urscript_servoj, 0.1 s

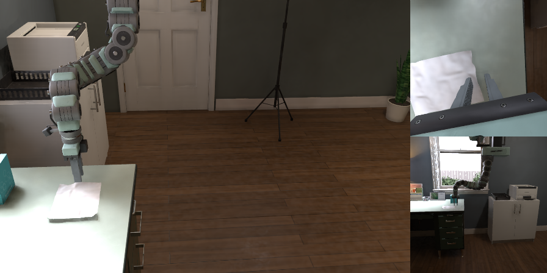R joints -2 5 30 25 63 -37 -84, 544 -139 787, 1 1 -100, -100 -9 -1, 30. Torso joints 302. Base. Camera 1656 231 1565, -87 6 -49, 5 100 2
servoj([-0.0265, 0.0934, 0.5207, 0.4367, 1.1045, -0.6424, -1.4652])
rq_move(187)
set_torso([0.302])
set_base([0.000, 0.000, 0.0000])

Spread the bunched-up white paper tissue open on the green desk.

servoj([-0.0737, 0.0912, 0.5182, 0.4178, 1.0676, -0.6320, -1.4922])
rq_move(195)
